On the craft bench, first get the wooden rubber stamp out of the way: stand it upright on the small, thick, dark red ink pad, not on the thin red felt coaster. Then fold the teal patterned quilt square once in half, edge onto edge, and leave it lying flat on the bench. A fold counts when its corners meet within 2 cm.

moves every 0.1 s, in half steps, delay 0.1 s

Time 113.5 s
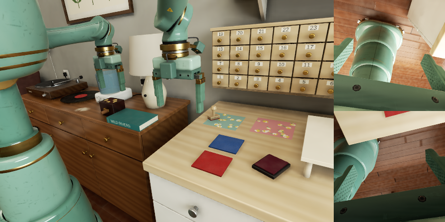C522 R503551371499600500582500442110e502453312 L441552442500600500582500442110e370494431

hold
R505494511 L487500501
R513486529502500499500 L471500504
R523476551503500497500 L457500506
R531468570505500496500 L451500508
R536462581505500496500 L449500509
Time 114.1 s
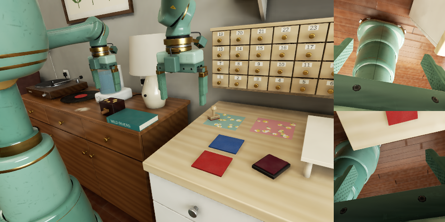C522 R507547379501600502582500442110e502455315 L434552443500600500582500442110e365496430

R541458587505498496500 L449500509
R542458591507498495500 L449500507
R542458591507500495500 L449500507
R540458590507500495500 L449500509
R540456590507500495500 L449502509
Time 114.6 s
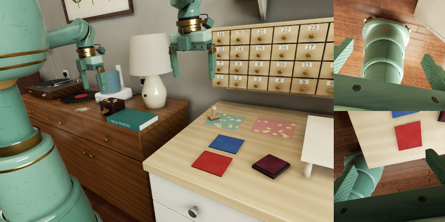C522 R517537402504600507582500443110e504461328 L421552445500600500582500442110e352500429

R542456591507500495500 L449502507e452504506
R542456591507500495500 L450500507
R541458589506500493500 L457500506
R541458589506500493500 L466500506
R539460583507500495500 L477500503
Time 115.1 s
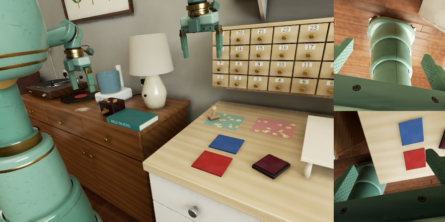C522 R529525428508599512582500443110e505463353 L408552447500600500582500442110e338501429

R538462577505498496500
R534468566505498496500
R527472556505500496500
R520478541
R516482532503500497500
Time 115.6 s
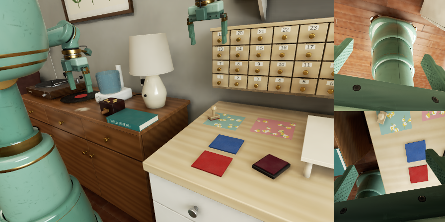C522 R536518444510598515583501444110e503459368 L407552447500600500582500442110e337501429

R511490519
R503496507
hold
hold
hold
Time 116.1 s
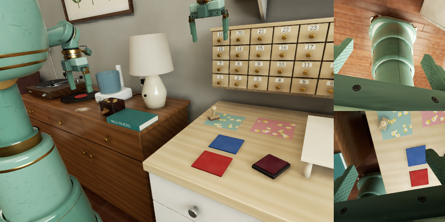C522 R538516448511598516583500444110e502458373 L407552447500600500582500442110e338501429

R500502500 L498502501
R500508500e500510500 L498510501e498510501
R500518500e498524501 L500518500e500520500
R500528500e498536501 L499528498e500530500
R498536501e498542501 L500536500e500538500
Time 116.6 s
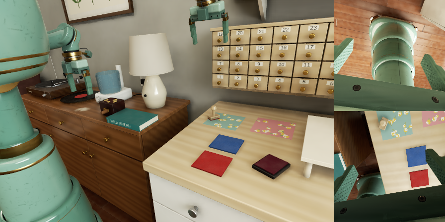C522 R538519448511598516583500444110e502460373 L407555447500600500582500442110e337503429

R498544501e498548501 L500544500e500544500
R498552501e496552502 L500550500e499544503
R500554500e496552502 L499552498e499542503
R499546498e499548498 L498548501e498542501
R499540498e501546497 L500542500e500542500
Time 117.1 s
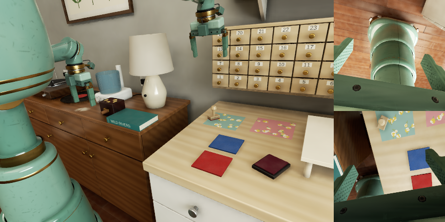C522 R538532448511598516583500444110e501472373 L407568447499600500582500442110e337514430

R500540500e502546499 L500540500e500542500
R500544500e500546500 L499542498e500544500
R500544500e500548500 L500544500e498544501
R500542500e502546499 L500542500e501544502
R500542500e502548499 L500542500e501544502
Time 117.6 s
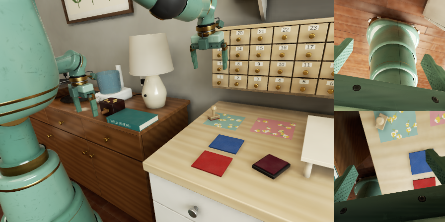C522 R538543448511598516583500444110e501485373 L407579447500600500582500442110e337525430

R499540498e502548499 L497542499e500544500
R499544498e502548499 L497544499e500544500
R500542500e504546498 L500540500e500544500
R500544500e504548498 L500542500e501544502
R500544500e504548498 L500544500e501544502
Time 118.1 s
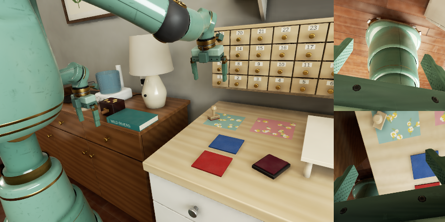C522 R538556448511598516583500444110e502500373 L407591447500600500582500442110e337539430

R497544499e502548499 L500544500e500544500
R497540499e504546498 L500538500e502542499
R500538500e504544498 L499538498e500542500
R500542500e504546500 L499542498e499542503
R500540500e504546500 L500542500e501544502
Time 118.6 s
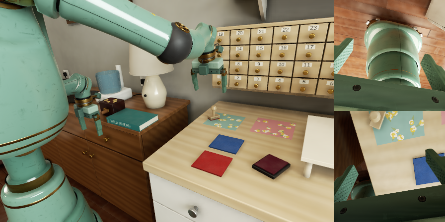C522 R538566448511598516583500444110e503510373 L407601447500600500582500442110e337548430

R500542500e505546498 L500542500e501544502
R500540500e505546498 L499542498e500544500
R499540498e505548498 L497540499e501544502
R499538498e505548498 L500538500e501544502
R498532501e508544499 L500534500e502544499
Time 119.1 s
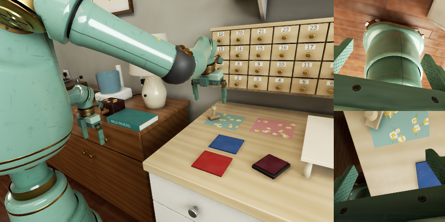C522 R538577447511598516583500444110e504522372 L407612447499600500582500442110e337560430

R498524501e508536499 L500524500e501538497
R500512500e505522498 L500514500e502524499
hold
hold
hold
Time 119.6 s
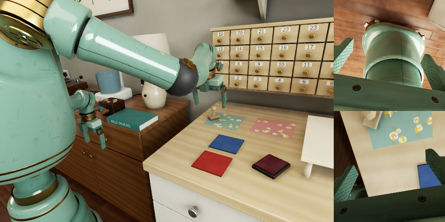C522 R538581448511598517583500444110e506529371 L407617447500600500582500442110e337567430

hold
hold
L500502500
R497498499 L500506500
Re504510498 L499510498e500512500
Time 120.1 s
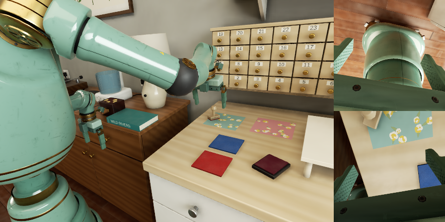C522 R538581448511598516583500444110e506529371 L407617447500600500582500442110e337567430

Re505514498 L497514499e499518498
Re508516499 L497518499e499522498
Re508514499 L500520500e501522502
Re510518498 L500526500e501526502
Re513520499 L500528500e501530502
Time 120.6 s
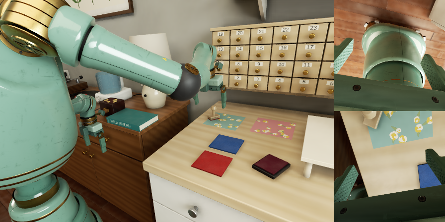C522 R538581448511598517583500444110e507533371 L407622447499600500582500442110e337571430

Re513522499 L500530500e501532502
Re513526501 L499534498e501536502
Re515526500 L499538498e501538502
Re517526499 L500540500e501542502
Re518526501 L500540500e501542502
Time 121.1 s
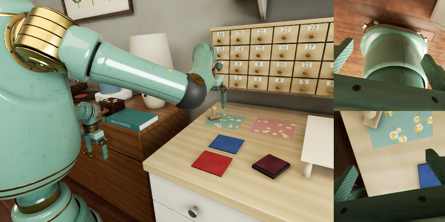C522 R538581448511598517583500444110e511539371 L407631447499600500582500442110e337580431

R497498499e518528501 L500542500e501544502
Re519526503 L499544498e501544502
Re519526503 L499546498e499544503
R500500500e519524503 L500546500498500501500e500544504
R499500498e519524503 L498546501e500544504
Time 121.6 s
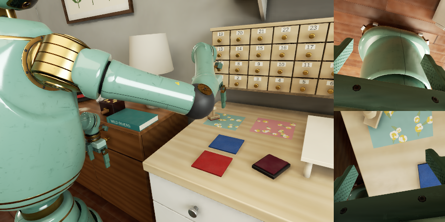C522 R538580448511598517583500444110e516546371 L407643447499600500582500442110e337592431

Re519522505 L500546500e499544503
Re519522505 L499546498e497542503
Re519520505 L500546500e498542505
R500500500e519518505 L498544501e498542505
R499502498e519518505 L500544500e497542503
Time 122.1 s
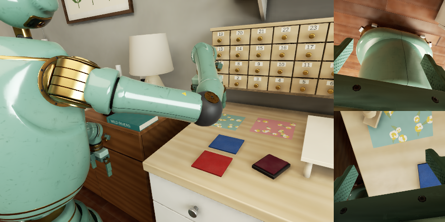C522 R538580448511598517583500444110e521552372 L407655447499600499582500442110e337603432

Re519516505 L500542500e499542503
Re519516505 L500540500e499542503
Re518516507 L500536500e499542503
R500500500e518514507 L500534500e498542501
Re518512505 L500530500e500540500
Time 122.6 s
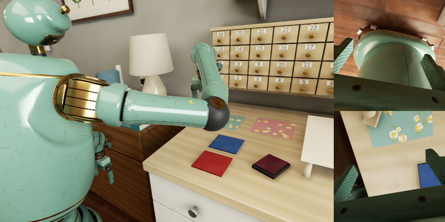C522 R538581448511598517583500444110e526556373 L407666447499600499582500442110e337614433

Re515510504 L500528500e498532501
R499500498e511508504 L500524500e498524501
Re508508503 L500520500502500499500e498520501
Re508506503 L500518500e497518503
R500502500 L499516498e497514503
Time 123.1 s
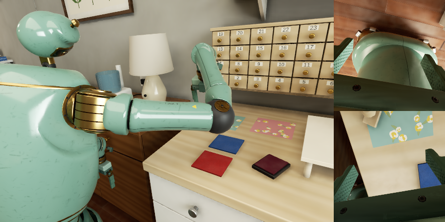C522 R538581448511598517583500444110e529559374 L407673447499600500582500442110e337622433

R500502500500502500500 L500510500e498510501
hold
L500502500
hold
hold
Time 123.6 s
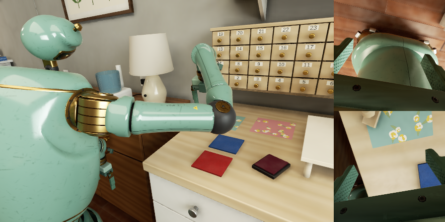C522 R538581448512598517582500443110e530560374 L407674447499600500582500442110e337624434

R505508517498514501462
R512516532499528503500
R515520544499534503500
R518520545499536503500
R518520545498538501500
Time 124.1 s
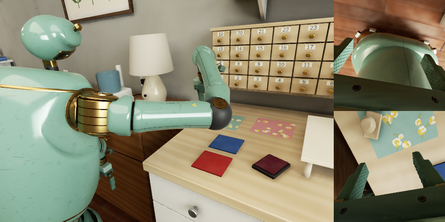C522 R540584455512598513570501429072e529560380 L407674447499600500582500442110e337624434

R517520543498538501500
R514520542501538502500
R514522537501538502500e485508546
R515530533500534500500
R514538531500526500500
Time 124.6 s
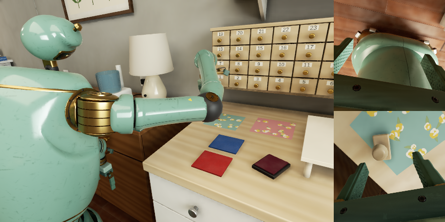C522 R545591466514599506539500408072e525560395 L407675447499600500582500442110e337624434

R513548525500516500500
R512552517
R510546507
R505534502
R503516501
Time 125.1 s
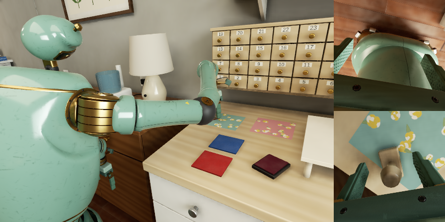C522 R547602470514599504533500405072e523565400 L407675447499600500582500442110e337624434

hold
hold
hold
hold
hold
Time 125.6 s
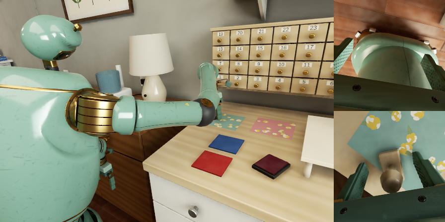C522 R548604470514599505533500406072e522566399 L407675447499600500582500442110e337624434

hold
R499498498
hold
hold
hold
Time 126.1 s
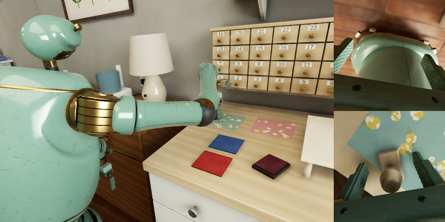C522 R548604470514599505533500406072e523566399 L407675447499600500582500442110e337624434

R497500499500500500460
R497500499500500500460
R499498498500500500460
R500498500500500500461
R500498500
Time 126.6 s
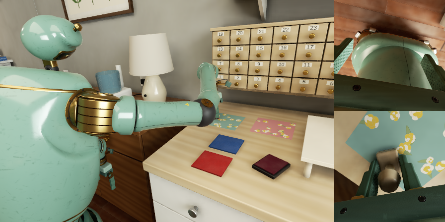C522 R547604470514599505533500406031e523566399 L407675447499600500582500442110e337624434

hold
hold
hold
hold
hold
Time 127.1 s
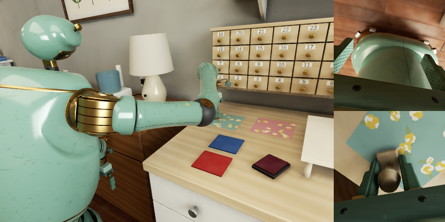C522 R547604470514599505533500406030e523566399 L407675447499600500582500442110e337624434

R498486496
R495466493
R493442484
R492422471
R497416449
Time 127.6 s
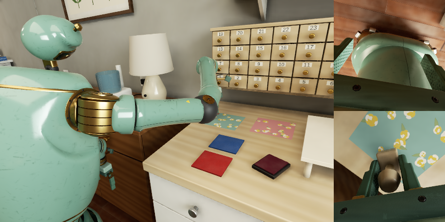C522 R547595468514599505533500406030e524563398 L407675447499600500582500442110e337624434

R506428425
R517450405
R524474395499500503500
R527490392e513502405
R528496389
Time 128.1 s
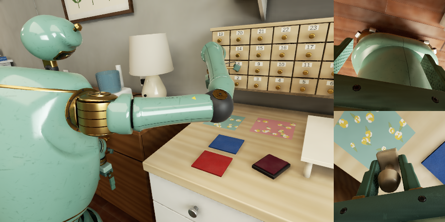C522 R551581447514599506533501406030e530554380 L407675447499600500582500442110e337624434

R530500389
R530500390
R529500391
R529500391
R530500390
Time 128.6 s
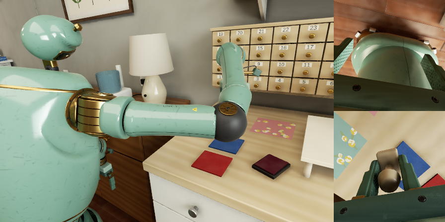C522 R560581416514599505533500406030e529553349 L407675447499600500582500442110e337624434

R530500390
R530500390
R529500391
R528504396
R525514404
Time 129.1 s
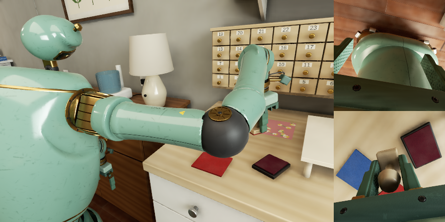C522 R567582390514599505533500406030e522547331 L407675447499600500582500442110e337624434

R521526423501500502500
R513538446
R509542470
R503536488
R499522498
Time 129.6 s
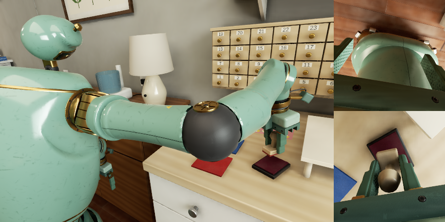C522 R572590375513599505533500406030e514540320 L407675447499600500582500442110e337624434

R497510499
hold
hold
hold
hold
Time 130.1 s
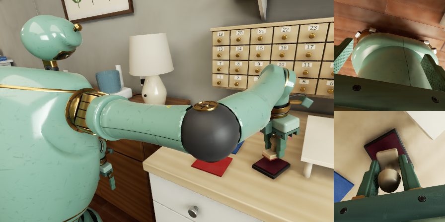C522 R572592375514599505533500406030e514540319 L407675447499600500582500442110e337624434

hold
R499498503
hold
hold
hold
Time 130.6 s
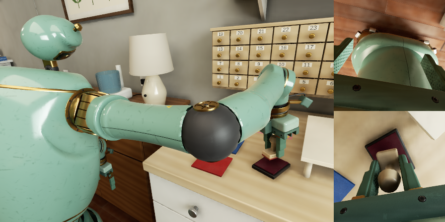C522 R572592376514599505533500406030e514540320 L407675447499600500582500442110e337624434

R500500500
R500506500
R500510500
R500510500
R500508500
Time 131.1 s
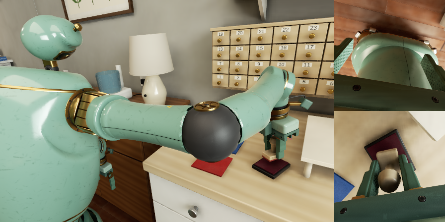C522 R572594376514599505533500406030e514540320 L407675447499600500582500442110e337624434

R499508498
R499510498
R500510500
R500508500
R500508500
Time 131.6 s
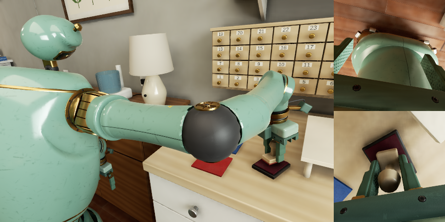C522 R572597376513599505533500406030e514541320 L407675447499600500582500442110e337624434

R500510500
R498510501
R498510501
R499508498
R499498498
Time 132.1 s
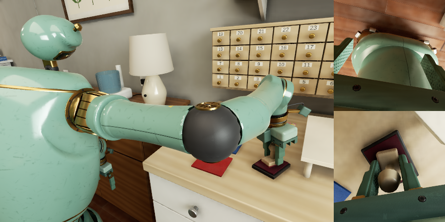C522 R572599376514599505533500406030e514541320 L407675447500600500582500442110e337624434

hold
hold
hold
hold
hold
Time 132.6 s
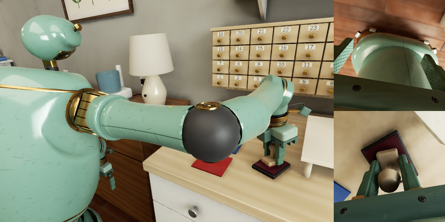C522 R572599376513599505533500406030e514541320 L407675447499600500582500442110e337624434

R500498500500500500526
hold
hold
hold
hold
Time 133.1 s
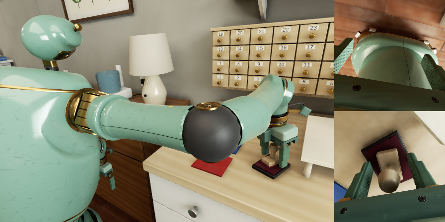C522 R572599376513599505533500406056e514541320 L407675447499600500582500442110e337624434

hold
R499496498
R497478499
R496454500
R495430509
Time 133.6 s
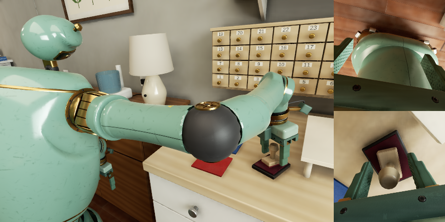C522 R572594376514599505533501406056e514540320 L407675447499600500582500442110e337624434

R496418521
R496432545498492501500
R497456567497482503500
R498484590495476504500
R500504603495474504500
